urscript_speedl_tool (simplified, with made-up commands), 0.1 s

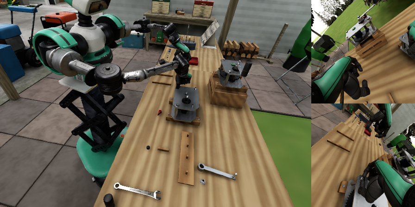R 163 488 775, 0 100 0, 43 0 90, 2, tips 17 34 106, 19 59 107, 6 44 71, -10 41 63, -21 40 57. L 195 425 981, 0 100 0, -100 0 10, 16, tips 17 -25 106, 17 -68 107, 6 -43 74, -10 -40 66, -21 -39 60. Base. Camera 1447, 3 62 78, 100 -5 0

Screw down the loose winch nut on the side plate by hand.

right: speedl(in_tool([0.000, 0.000, 0.000, 0.00, 0.00, 0.00]), a=5)
right: rq_move(233)
right: set_thumb([0.004, -0.011, 0.008])
right: set_index([-0.001, 0.022, 0.009])
right: set_middle([0.000, 0.000, 0.000])
right: set_ring([0.000, 0.000, 0.000])
right: set_little([0.000, 0.000, 0.000])
left: speedl(in_tool([0.000, 0.000, 0.000, 0.00, 0.00, 0.00]), a=5)
left: rq_move(212)
left: set_thumb([0.000, 0.000, 0.000])
left: set_index([0.000, 0.000, 0.000])
left: set_middle([0.000, 0.000, 0.000])
left: set_ring([0.000, 0.000, 0.000])
left: set_little([0.000, 0.000, 0.000])
set_base([0.000, 0.000, 0.00])
